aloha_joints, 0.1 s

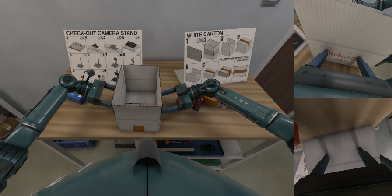R joints 45 44 -59 89 -59 54 -76, 469 -72 928, 0 91 -42, -100 0 0, 90. L joints 32 34 -26 79 105 -79 -77, 496 142 928, 0 -91 -42, -100 0 0, 90. Torso joints 432. Base. Head 0 48. Camera 108 0 1358, 67 0 -74, 0 -100 0
[0.554, 0.596, -0.462, 1.385, 1.826, -1.385, -1.340, 0.82, 0.782, 0.762, -1.037, 1.559, -1.032, 0.947, -1.329, 0.82, 0.432, 0.000, 0.000, 0.000, 0.002, 0.839]

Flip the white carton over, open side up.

[0.581, 0.585, -0.464, 1.338, 1.825, -1.400, -1.357, 0.82, 0.765, 0.788, -1.034, 1.596, -1.031, 0.935, -1.326, 0.82, 0.432, 0.000, 0.000, 0.000, 0.002, 0.838]
